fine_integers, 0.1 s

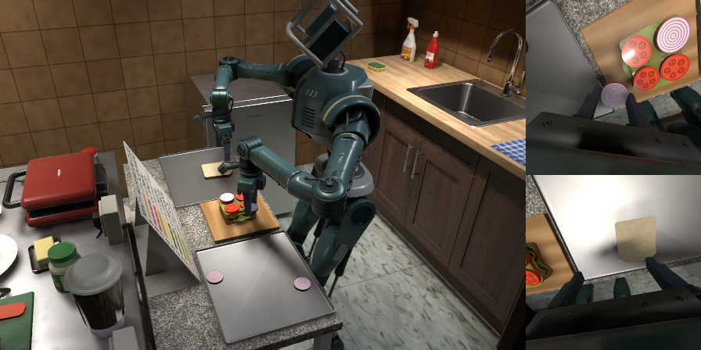R 393 -119 132, 0 0 -100, 10 -100 0, 110. L 363 220 105, 0 0 -100, -52 -85 -1, 45. Base. Camera 601 1332 915, -21 -83 -52, -97 24 0
39256,-11853,13188,-31374,-1552,-20,11000,36259,22021,10506,-30182,8534,-52,4539,0,0,0

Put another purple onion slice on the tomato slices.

39258,-11863,13174,-31365,-1550,-17,11000,36021,17303,11381,-29725,10037,-35,4495,-9,19,0
